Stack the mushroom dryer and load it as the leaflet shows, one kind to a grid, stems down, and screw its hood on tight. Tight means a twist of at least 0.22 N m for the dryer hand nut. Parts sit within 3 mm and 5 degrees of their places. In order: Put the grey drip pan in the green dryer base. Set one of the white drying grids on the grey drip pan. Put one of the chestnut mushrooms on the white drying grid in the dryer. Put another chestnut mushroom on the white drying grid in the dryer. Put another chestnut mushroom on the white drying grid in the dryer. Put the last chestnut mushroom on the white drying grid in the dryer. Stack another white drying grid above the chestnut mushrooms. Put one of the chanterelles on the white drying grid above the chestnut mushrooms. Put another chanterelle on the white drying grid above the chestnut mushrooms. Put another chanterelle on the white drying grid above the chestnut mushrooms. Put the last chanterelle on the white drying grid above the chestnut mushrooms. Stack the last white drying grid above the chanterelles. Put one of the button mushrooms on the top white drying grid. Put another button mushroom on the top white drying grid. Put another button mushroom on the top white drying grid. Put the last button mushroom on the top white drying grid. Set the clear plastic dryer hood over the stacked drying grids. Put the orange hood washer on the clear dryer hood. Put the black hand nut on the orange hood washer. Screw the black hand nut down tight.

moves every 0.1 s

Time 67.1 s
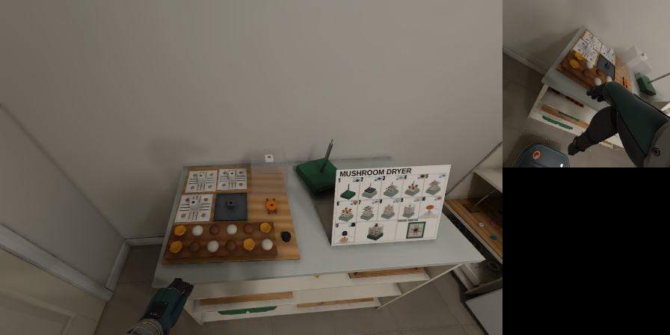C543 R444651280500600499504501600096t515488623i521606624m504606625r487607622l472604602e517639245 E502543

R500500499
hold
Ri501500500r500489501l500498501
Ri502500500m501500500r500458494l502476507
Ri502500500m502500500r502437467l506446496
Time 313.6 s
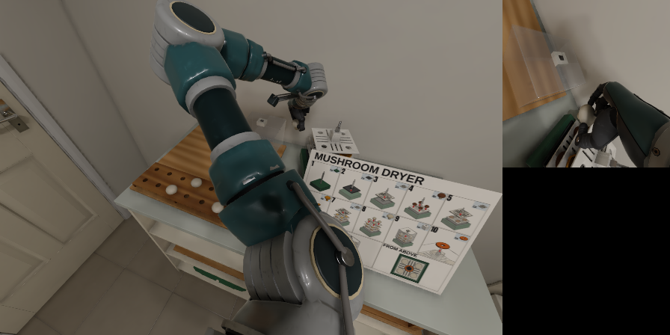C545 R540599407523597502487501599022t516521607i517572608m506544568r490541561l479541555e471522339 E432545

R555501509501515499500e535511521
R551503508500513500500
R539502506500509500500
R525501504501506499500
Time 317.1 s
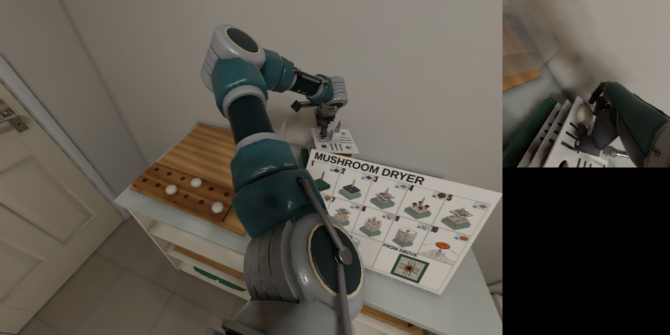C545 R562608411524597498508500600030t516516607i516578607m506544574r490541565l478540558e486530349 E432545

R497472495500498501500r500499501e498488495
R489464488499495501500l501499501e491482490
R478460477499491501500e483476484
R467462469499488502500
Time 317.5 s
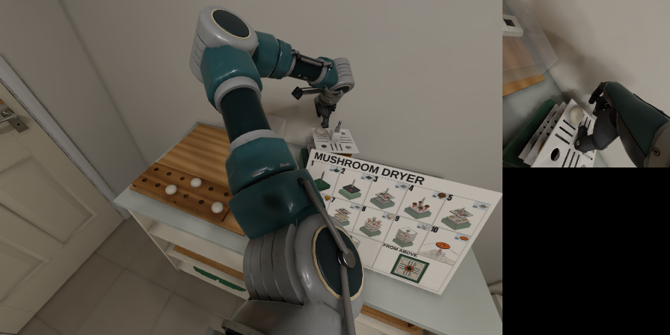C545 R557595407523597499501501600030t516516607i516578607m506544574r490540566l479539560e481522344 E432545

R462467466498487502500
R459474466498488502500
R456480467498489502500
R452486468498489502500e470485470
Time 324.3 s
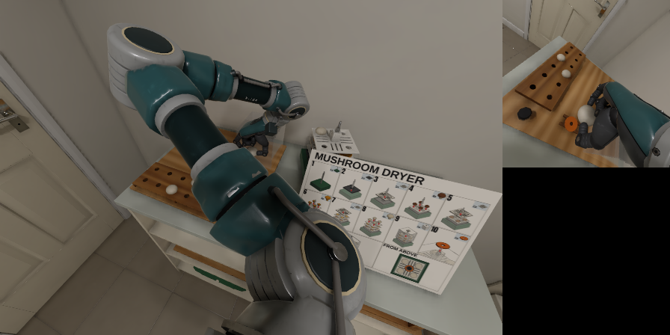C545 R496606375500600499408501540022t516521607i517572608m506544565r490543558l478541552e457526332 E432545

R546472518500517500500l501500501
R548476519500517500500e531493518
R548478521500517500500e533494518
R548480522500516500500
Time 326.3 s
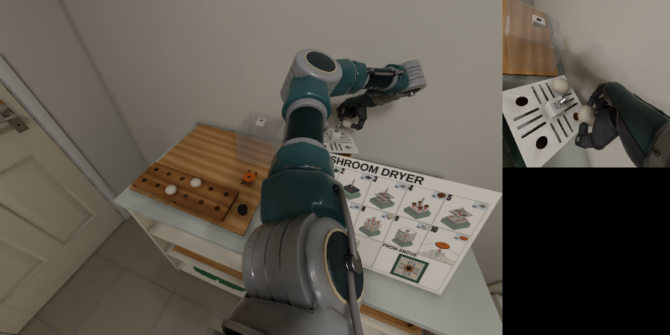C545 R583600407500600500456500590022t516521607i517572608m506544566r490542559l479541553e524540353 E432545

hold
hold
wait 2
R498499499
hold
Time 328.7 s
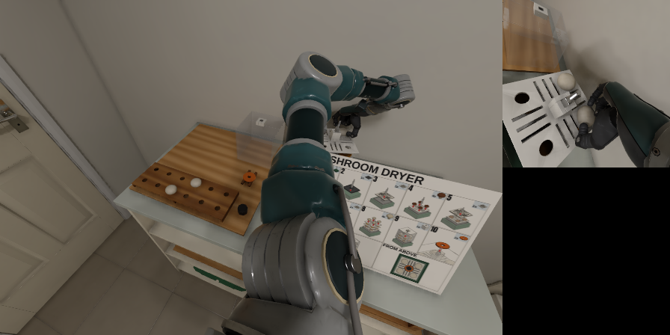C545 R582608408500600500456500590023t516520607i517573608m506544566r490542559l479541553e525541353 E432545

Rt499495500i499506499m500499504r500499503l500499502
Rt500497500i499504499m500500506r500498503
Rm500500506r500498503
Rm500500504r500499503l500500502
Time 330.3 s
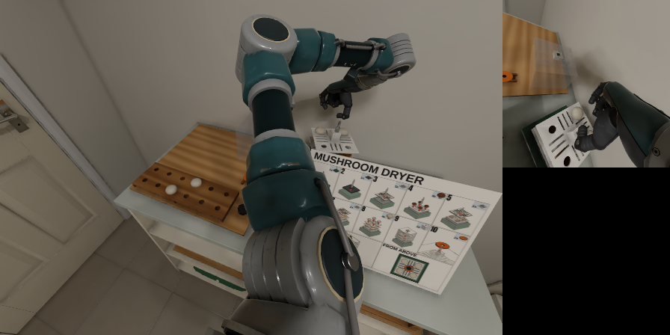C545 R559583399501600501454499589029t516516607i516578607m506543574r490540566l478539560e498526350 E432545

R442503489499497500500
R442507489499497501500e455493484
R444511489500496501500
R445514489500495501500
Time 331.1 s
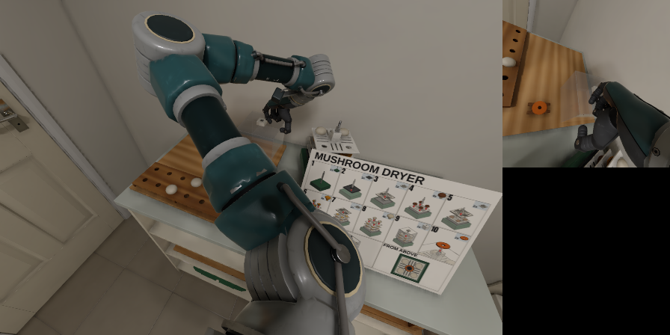C545 R513594391500600500442500581029t516516607i516578607m506543574r490540566l478539560e462524335 E432545

R448523489500490500500
R449524488500489501500
R449524488500488501500
R449525488500487500500
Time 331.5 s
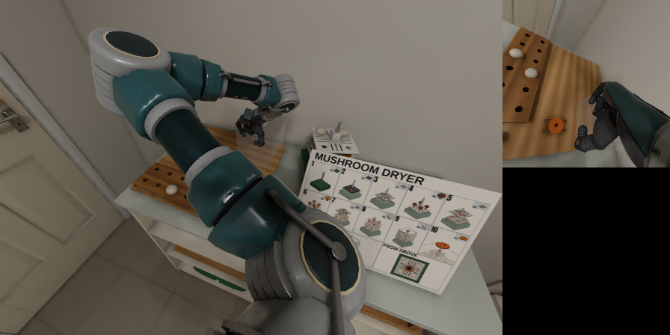C545 R492604387500600500430500572029t516516607i516578607m506543574r490540566l478539560e450528326 E432545

R450526487500485500500
R451526487500484500500e482513484
R451526486500483501500e485513486
R451526486500483501500e485515486
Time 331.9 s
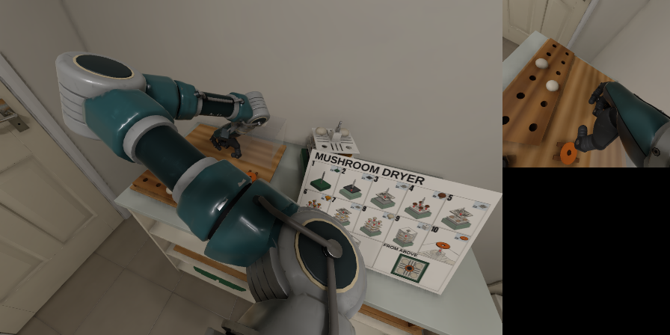C545 R474613383501600500418500557029t516516607i516578607m506543574r490540566l478539560e442533319 E432545

R450526485500482500500e485516485
R450526485500482500500e486516485
R450524484500483500500e487517485
R450523484500485501500e487515483
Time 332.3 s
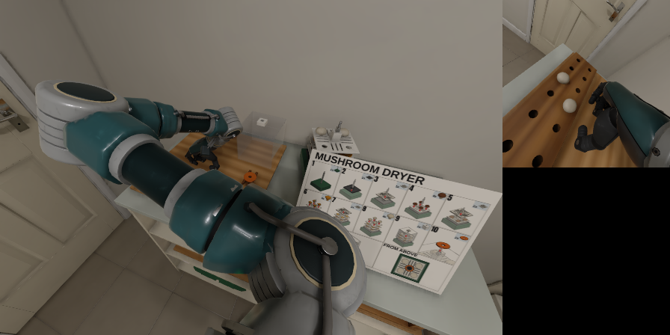C545 R453625377501600500406501535029t516516607i516578607m506543574r490540566l478539560e436539312 E432545

R449521484501487501500e488516483
R449519484501489501500e490512484
R450517484500491500500e494501488
R458513486500494500500e498494493
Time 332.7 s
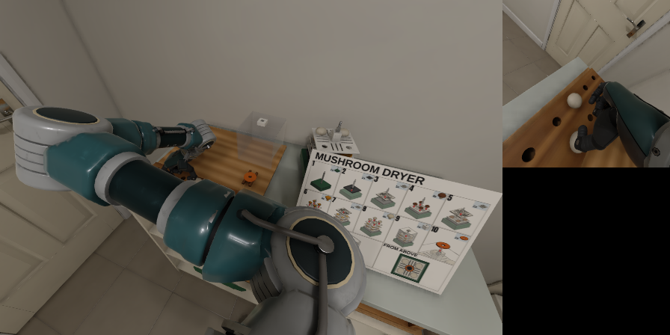C545 R430635370500600500401501516029t516516607i516578607m506543574r490540566l478539560e432543305 E432545

R470508491e500495498
R484504494501499501500e500499499
R493501497
hold
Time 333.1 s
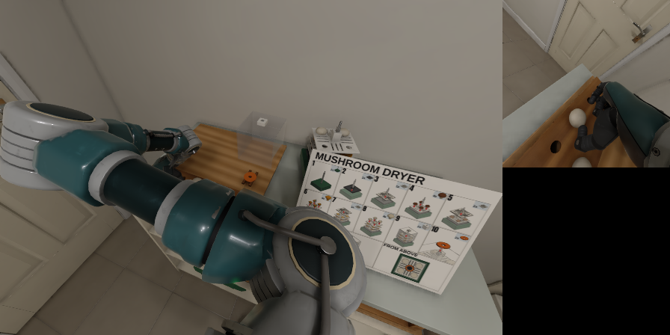C545 R421637368500600500401500514029t516516607i516578607m506543574r490540566l478539560e432541304 E432545

R501499499500500500500
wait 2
R501503498
R501508498
R501515498
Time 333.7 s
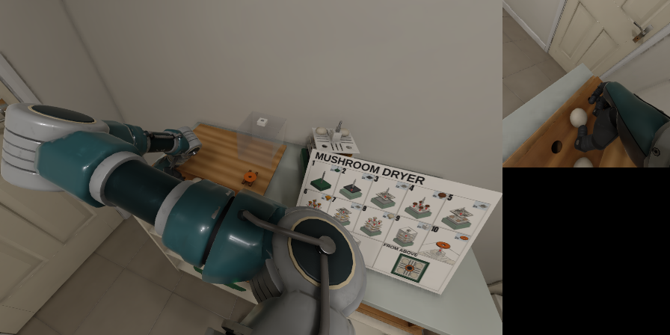C545 R421639368500600500401500514029t516516607i516578607m506543574r490540566l478539560e432542304 E432545

R502519498t500502500i500497500
R502518498t501505500i501495500
R501512498
R501506499t501504500i501495500
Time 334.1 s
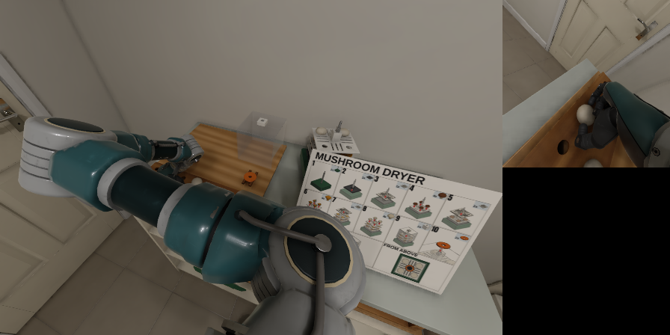C545 R422645367500600500401500514024t516519607i516574608m506543574r490540566l478539560e432547305 E432545

Ri500495500
Rt500498500i500499500
R501499498t499500499i500498499m500500499r500500499l500500499
R501496498t500504498i501496498m500500497r500500497l501500497
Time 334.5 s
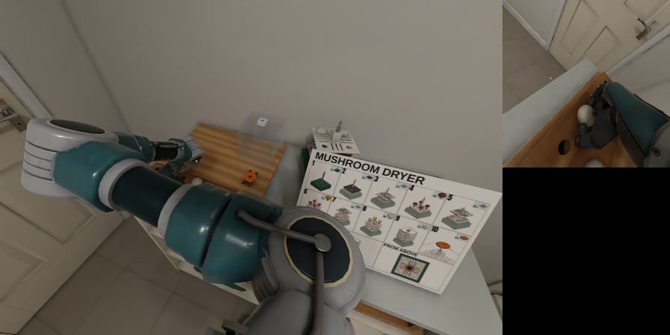C545 R422646368500600500401500514023t517520607i517571607m506543574r490540566l478539560e431548305 E432545

R501491499t500506498i501495498e502493503
R500481499m500500497r500500497l501501497
R500472499t501506499i501493498m500500497r500500497l501500497
R500472498m500500497l500500498e503479498
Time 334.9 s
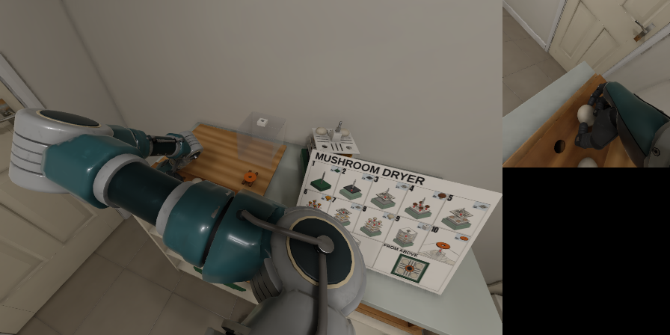C545 R422640367500600500401500514022t517521606i517572607m506543570r491540562l479540556e432543304 E432545

R501477498t500506498m500500497r500500497l500500498e505480502
R501487499
Rm500500497r499500497l500501498
hold
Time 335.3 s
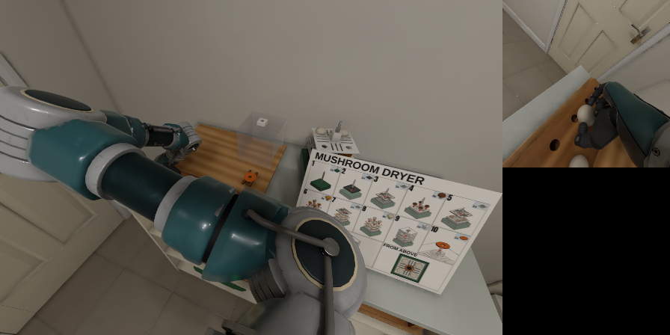C545 R422634368500600500401500514022t517521607i517572607m506544567r491540559l479540554e433537304 E432545

Rm500500497r500501498l500501498
hold
hold
R501499498m500501499r499501499l500501499
R502499498
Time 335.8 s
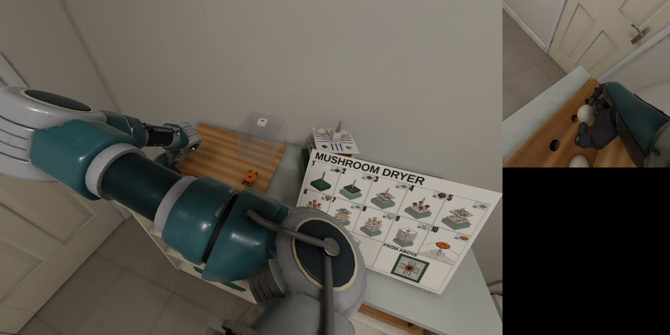C545 R422634368500600500401500514022t517521607i517572608m506544564r490541557l478541551e433537304 E432545

hold
Rm500501499r500502499
hold
hold
R506495501500501500500t500505498i501494498
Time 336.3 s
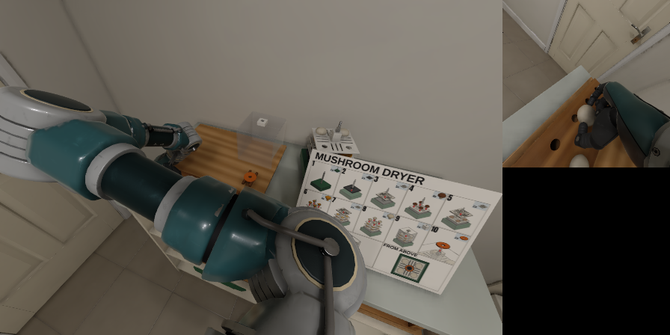C545 R422634367500600500401500514022t517521607i517572608m506545562r490543556l478542551e433537304 E432545

R514489503500504500500t500504499
R528481506500508500500i500495499
R540475508500511500500m500500501r500500501
R549474509500514500500t499503499l500500501e512481512
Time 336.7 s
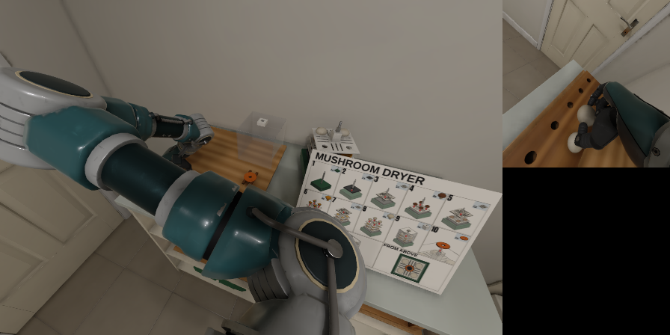C545 R435626371500600500403500525022t517521607i517572608m506545563r490543556l478542551e435532305 E432545

R552475509500515500500m500499502e514480514
R554477508500516500500i501496499r500499501l501499501e514483514
R555479507500517500500r500499501l501499501e515485515
R556481506500517500500m500500501e515487516
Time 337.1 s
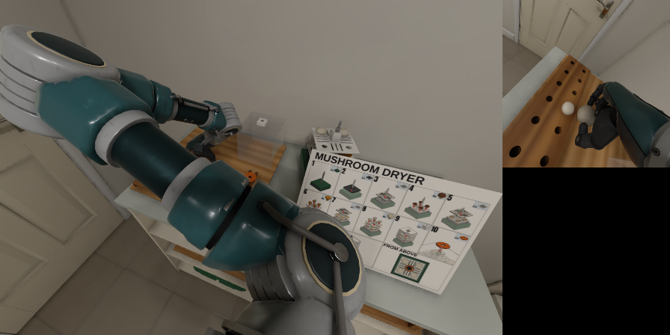C545 R456617374499600500412499547022t516521607i517572608m506544564r490542557l478541552e440524310 E432545

R556482506499517500500r500500501e517488518
R557483506499518500500l500500501e518490519
R557484505500518500500m500500501e518491519
R557484505500518499500e520492520
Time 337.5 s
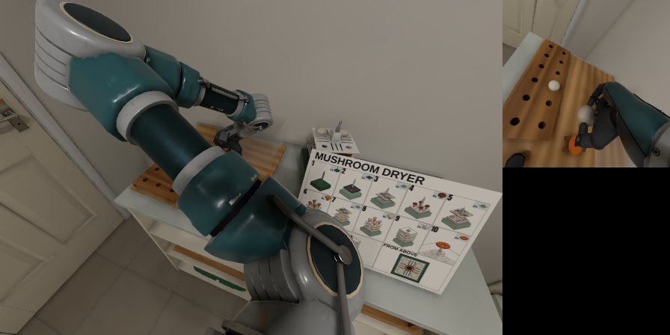C545 R479610377499600500426499568022t516521607i517572608m506544566r490542558l478541553e447519317 E432545

R557485505500518499500
R557485505500518500500
R557485505500518500500
R558486504500519500500e525496521
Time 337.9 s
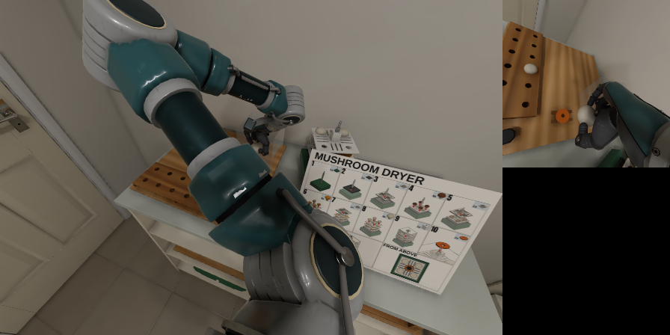C545 R502604380499600500446500584022t516521607i517572608m506544566r490542558l478541553e456517326 E432545

R557486504500519499500e526497520
R558486503500518499500e527498520
R557485503500518499500
R558486501500519500500
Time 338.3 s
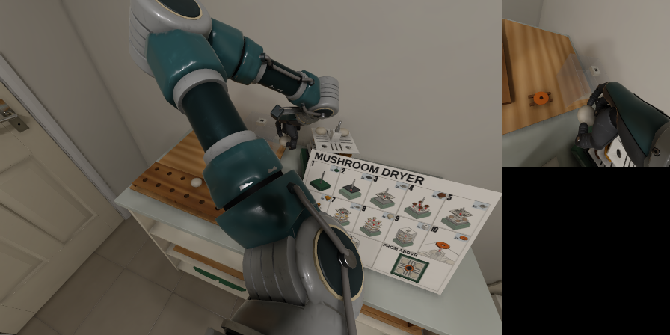C545 R526598382500600500470500595022t516521607i517572608m506544566r490542558l478541553e467516333 E432545

R557486501500519500500
R558486499500519500500
R558486499500519499500
R558488497500520499500e531503515
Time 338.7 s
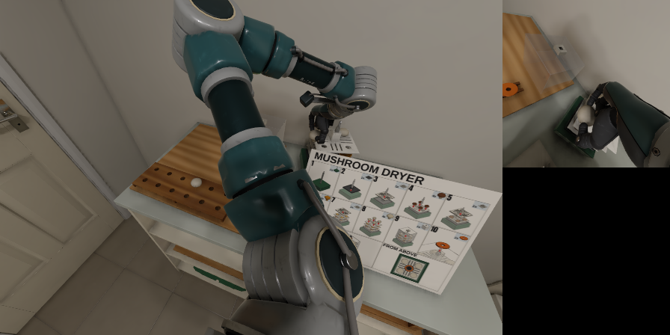C545 R549593382500600500496500600022t516521607i517572608m506544566r490542558l478541553e478517340 E432545

R558490497500520500500e533505515
R559494496500520500500t501503499e534509516
R558499498500520499500
R550511506501517499500
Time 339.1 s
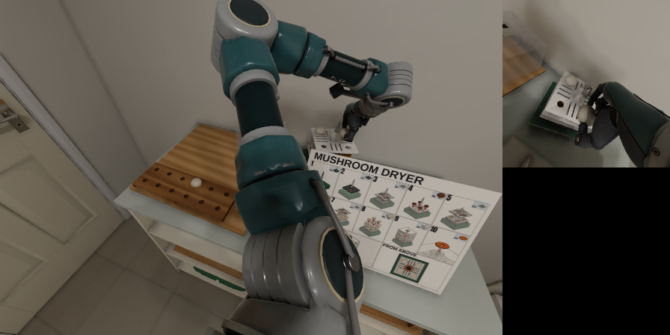C545 R572592382499600500524500597022t517521607i517571608m506544566r490542558l478541553e491520346 E432545

R540521514501512499500
R524523516500507500500
R511517513500503499500
R502508507
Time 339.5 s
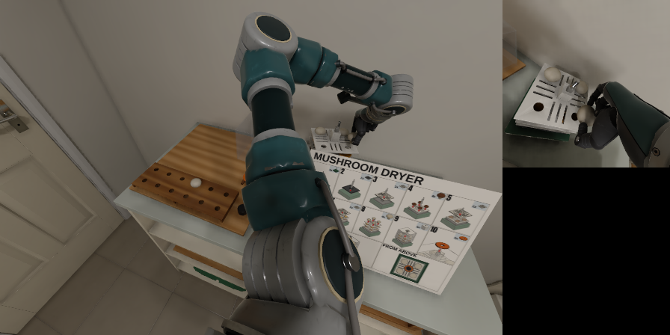C545 R581600387499600500533500594022t517521607i517571608m506544566r490542558l478541553e500526350 E432545

hold
hold
hold
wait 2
R499500499
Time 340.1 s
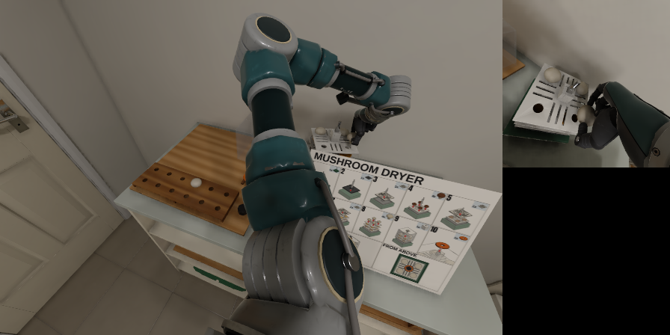C545 R581600388500600500533500595022t517521607i517571608m506544566r490542558l478541553e500526350 E432545

hold
hold
hold
R500504499
R500509499
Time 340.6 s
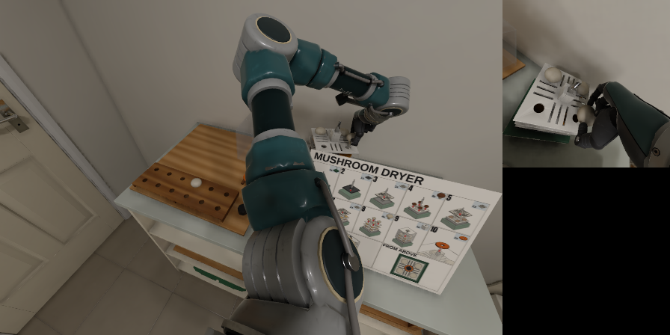C545 R581601388500600500533500594022t517521607i517571608m506544566r490542558l478541553e500527351 E432545

R500513499
R500514499
R500513499
R500511499
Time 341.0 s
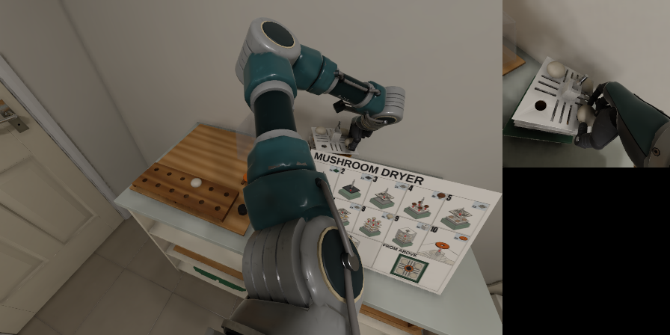C545 R581607388500600500533500595022t517521607i517571608m506544566r490542558l478541553e502528351 E432545

R500509498
R501508498
R502507498
hold
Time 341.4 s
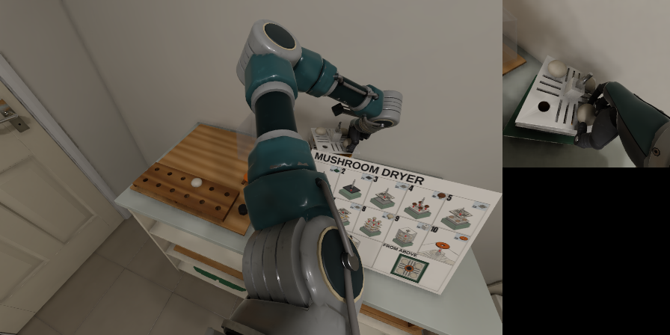C545 R581608389500600500532500595022t518521607i517571608m506545565r490542558l478541553e503529352 E432545

hold
hold
R503502498
R504502498
R505502498
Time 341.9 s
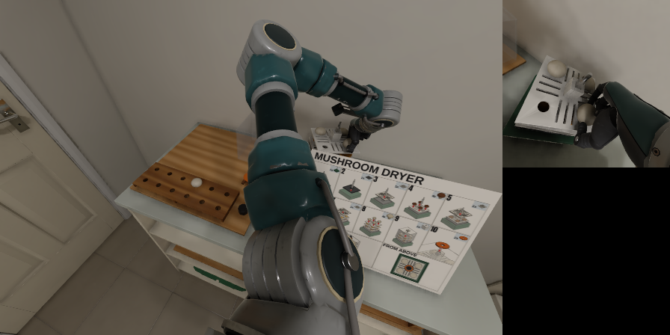C545 R581608389500600500532500595022t518521607i517571608m506545565r490542558l478541553e503529352 E432545

hold
R503503497
Rt498502500
hold
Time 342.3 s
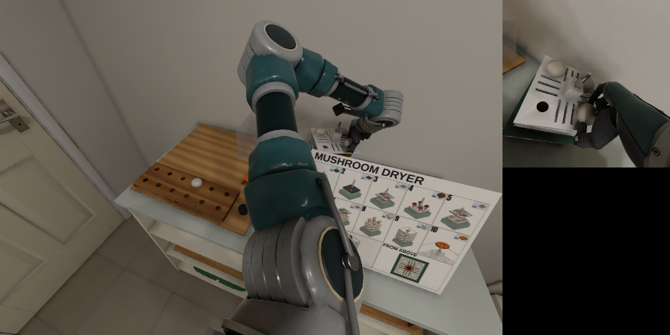C545 R582608389500600500532500595022t519521606i517571608m506545565r490542558l478541553e503529352 E432545

hold
R503501498
R503500498
R502499498
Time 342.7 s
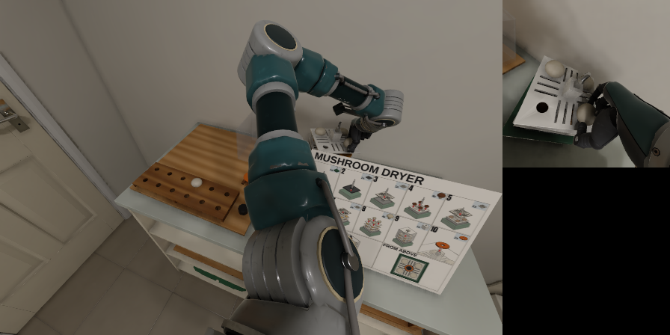C545 R582608389500600500533500595022t519521607i517571608m506545566r490542558l478541553e503529352 E432545

R502497497
R503498498
R504499499
R504501500
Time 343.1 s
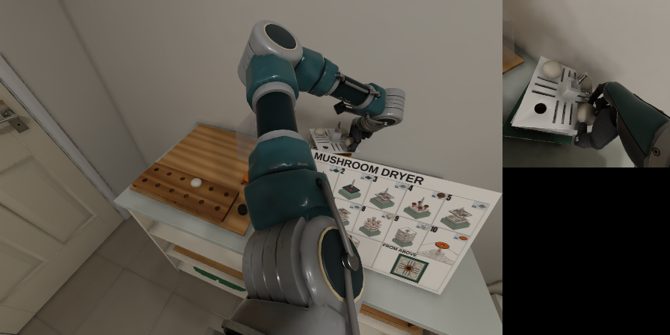C545 R583607389500600500533500595022t518521607i517571608m506544566r490542558l478541553e503529352 E432545

R504502500
R503504500
R502506499
Rt497502499i500496498
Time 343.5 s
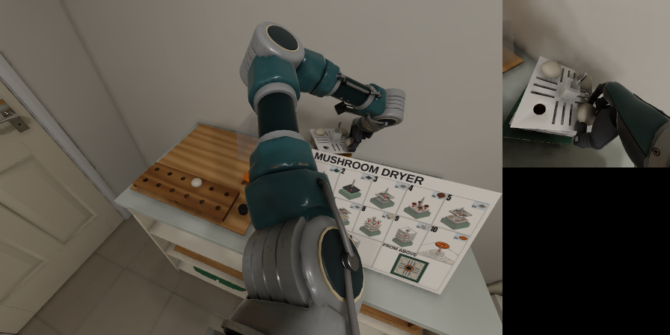C545 R583608390500600500533500595022t519521607i517571608m506544566r490542558l478541553e504530352 E432545

hold
hold
R503502498
R503500498
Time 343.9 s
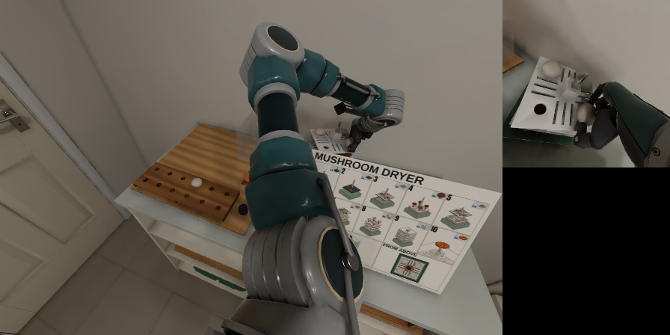C545 R583608390500600500533500595022t519521606i517571607m506545565r490542558l478541553e505530352 E432545

R503499499
R503498499
R503498499
R503499500
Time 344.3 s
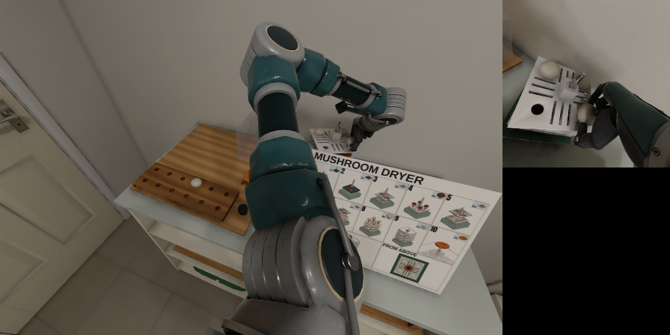C545 R584607389500600500533500594022t517521606i517571607m506545566r490542558l478541553e504530352 E432545

R503501500
R503503500
R502505499
R501507499
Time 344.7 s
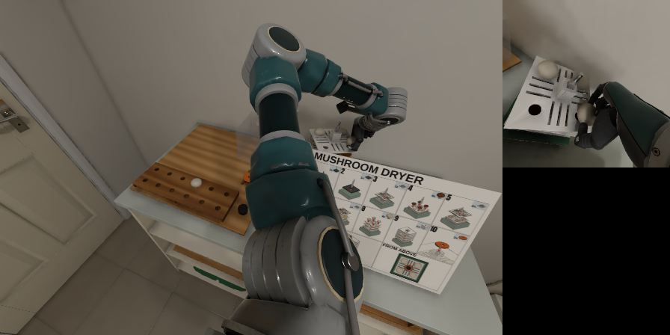C545 R585607390500600500533500595022t517521606i517571607m506545566r490542558l478541553e505530353 E432545

hold
hold
hold
R501504499
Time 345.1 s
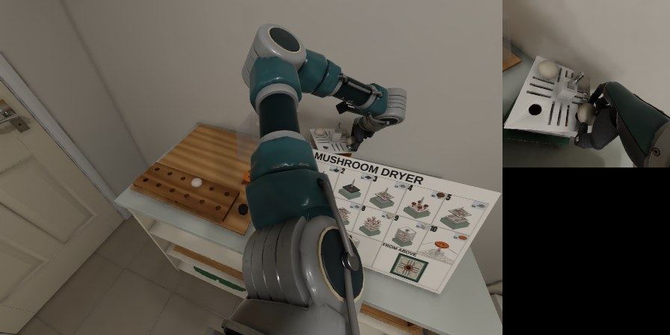C545 R585608390500600500533500595022t517521606i517571607m506545565r490542558l478541553e505530353 E432545

R501501499
R501499499
R501497499
R500497500e503497499
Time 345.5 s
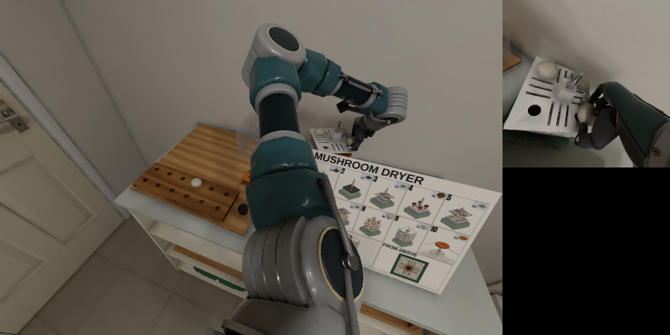C545 R585607390500600500533500594022t517521606i517571607m506544566r490542558l478541553e505530352 E432545

hold
R499501500
R499504499
R499506499
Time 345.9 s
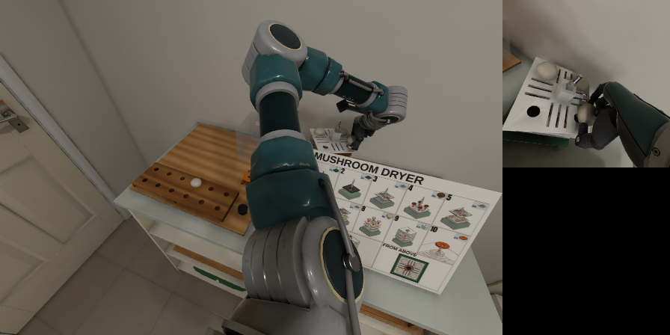C545 R584607390500600500533500594022t516521606i517571607m506544566r490542558l478541553e505529352 E432545

R500507499
R500507500
hold
hold
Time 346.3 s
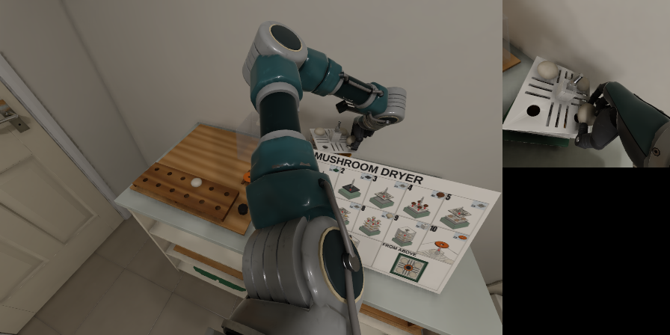C545 R585607391500600500533499595022t516521606i517571607m506545565r490542558l478541553e505529353 E432545

R500504499
R500502499
R499499499
R499497499
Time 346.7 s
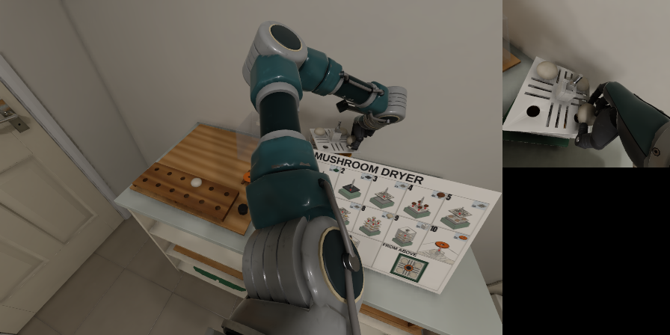C545 R585607391500600500533500594022t516521606i517571607m506545566r490542558l478541553e505529352 E432545

R498498499
hold
R498501498
R498504499
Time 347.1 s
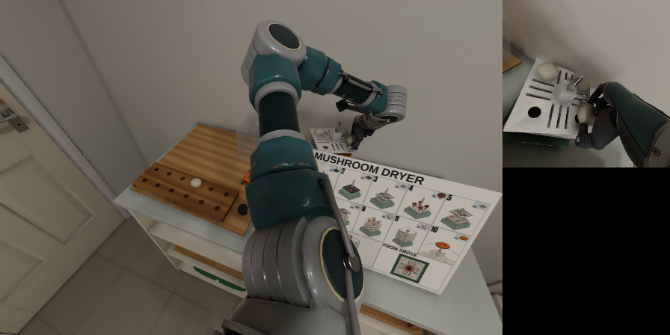C545 R584607390500600500533500594022t516521607i517571607m506545566r490542558l478541553e504529352 E432545

R499506499
R499507499
hold
hold
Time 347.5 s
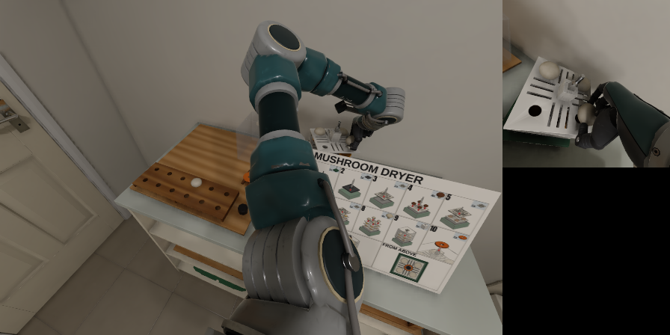C545 R584607391501600501533499594022t516521606i517571607m506545565r490542558l478541553e505529353 E432545

R500504500
R499502499
R499499499
R499497499
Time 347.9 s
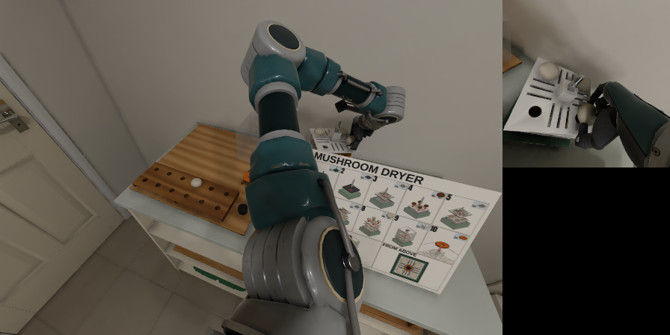C545 R584607391500600500533500594022t516521606i517571607m506545566r490542558l478541553e504529352 E432545

R498497499
R497498499
R498501499
R499504499
